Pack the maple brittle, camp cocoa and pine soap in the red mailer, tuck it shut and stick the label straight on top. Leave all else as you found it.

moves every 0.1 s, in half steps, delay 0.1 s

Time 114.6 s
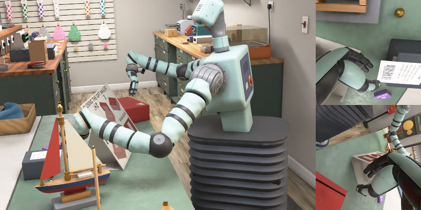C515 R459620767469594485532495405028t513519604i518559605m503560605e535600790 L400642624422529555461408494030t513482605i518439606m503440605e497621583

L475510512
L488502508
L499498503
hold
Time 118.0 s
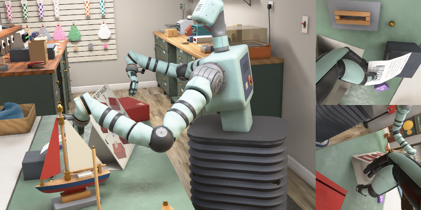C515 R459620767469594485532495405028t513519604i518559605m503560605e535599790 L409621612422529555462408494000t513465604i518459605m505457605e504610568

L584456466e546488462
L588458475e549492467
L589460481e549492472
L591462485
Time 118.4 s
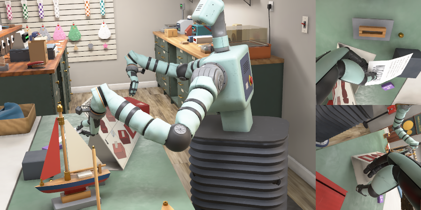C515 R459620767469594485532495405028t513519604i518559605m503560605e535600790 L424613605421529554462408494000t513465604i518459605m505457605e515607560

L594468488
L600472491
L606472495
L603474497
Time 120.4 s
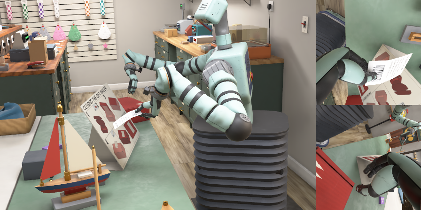C515 R458620779471594482541495409028t513519604i518559605m503560605e530599809 L477602614417529547462408490000t513465604i518459605m505458605e565604572

Lt508468481m500513492 B505436536
B505432537
B504432538
Lt508467480m501510494 B504431538
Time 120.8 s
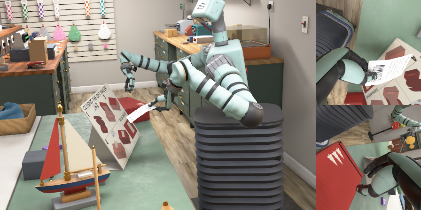C515 R453621793474594479550494414028t513519604i518559605m503560605e524600830 L490601632412530538463408487000t513466604i518459605m503458605e585605599

R506496495 Lt507467480m502508495 B504430539
Lm501510494 B505430539
R503500505 Lm499513491 B505431538
B505433538
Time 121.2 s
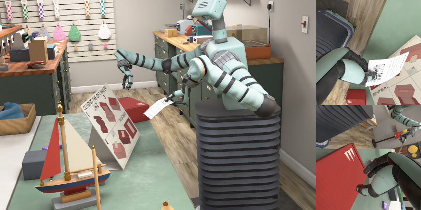C515 R449620806476594476560495420028t513519604i518559605m503560605e514600852 L505601650408529527465408482000t514465604i518459605m506458605e603606631

L506500499m501510494 B504436536
Lm501508495 B504439534
B504443532
R505498496 Lm502506496 B503447529
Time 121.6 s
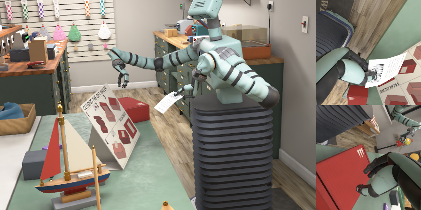C515 R442620821479594473569495428028t513519604i518559605m503560605e499600876 L517601672406529515468408478000t514466604i518459605m502459604e617606668

B503453526
R505496497 B502459523
B502466519
B501473515
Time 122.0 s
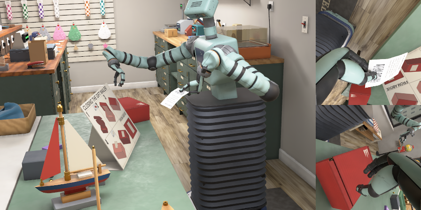C515 R436620829482594471575494434028t513519604i518559605m503560605e490600888 L522601687405529508469408476000t514465604i518459605m502458604e622606689

B501480511
R508496494 B501488507
R508496494499498503500
hold
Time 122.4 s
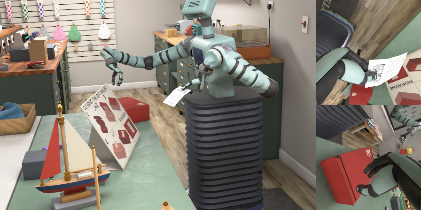C515 R434620832483594471577494436028t513519604i518559605m503560605e486600891 L524601693405529505470408475000t514465604i518459605m502458604e624606695

hold
Lt506468481m502508496
R505496502
hold
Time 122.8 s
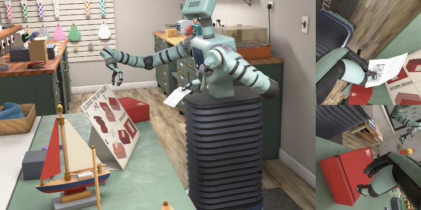C515 R434620831482594471577495436028t513519604i518559605m503560605e486600891 L524602692405529505470408475000t514465604i518459605m501458604e624606696

hold
hold
hold
R504496480499512503500 L481506529
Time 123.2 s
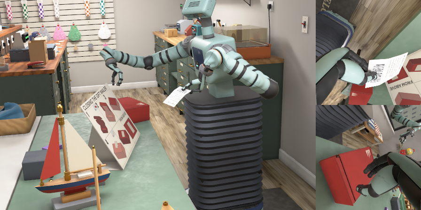C515 R434620831483594471577495436028t513519604i518559605m503560605e486600891 L524601692405529505470408475000t513465604i518459605m501458605e624606696

R500498462499524503500 L456510557498502501500
R496500455500530500500 L446510571498504501500
R493502454500532500500 L443512579501506502500
R496500455498530501500 L446512586e395474449
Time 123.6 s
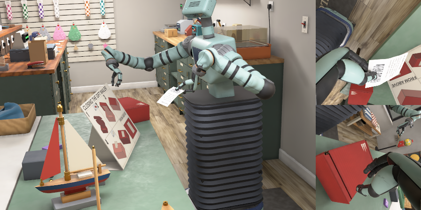C515 R433620824478594474567495426028t513519604i518559605m503560605e487602889 L515603702405529506470408476000t513465604i518459605m501458605e617604691

R498498463498526501500 L449512587501506502500e389458450
R502498481498516501500 L445514584502508499500e383432448
L444516581504508498500t505468481i497525485e373430457
L445514583e357470476
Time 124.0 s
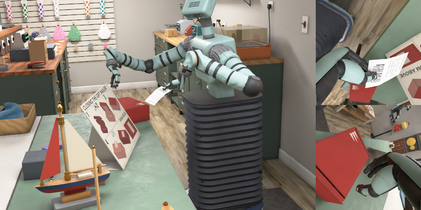C515 R432620816474594478552495415028t513519604i518559605m503560605e487605886 L499607722405530511469408477000t514465604i518459605m501458605e594593680

L447514588499502503500e339524503
L453518592495502504500e338552523
L460520602496506506500
L465518606
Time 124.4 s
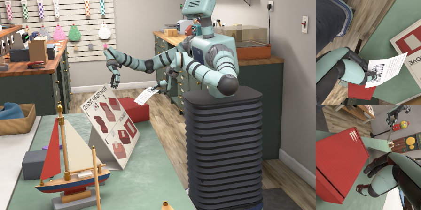C515 R432620816474594478553495415028t513519604i518559605m503560605e487605886 L487611737405529510470408477000t513465604i518459605m501458605e572595680

R504498503 L466514603499508503500
L461514599499508503500e381550576
L459516598e394548583
L463516598500504500500e406540586
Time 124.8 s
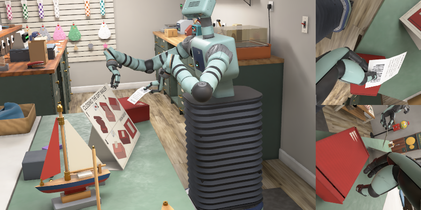C515 R432620816474594478552495415028t513519604i518559605m503560605e487605886 L478614758405526514471406480000t513465604i518459605m501458605e546604691

L464516595500506500500e422534587
L466520594t504468481m503509495e436532587
L468522594498504501500e446528586
L466522594498504501500e452522588
